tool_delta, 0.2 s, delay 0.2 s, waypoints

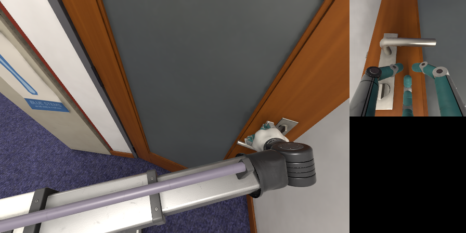R 304 483 278, 27 70 66, -67 -36 65, 22, tips 0 -19 145, 17 9 145, -17 9 145. Camera 1542, -1 80 60, 100 1 0

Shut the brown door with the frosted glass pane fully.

R482511521502499500505t500497501i502502502m498502502
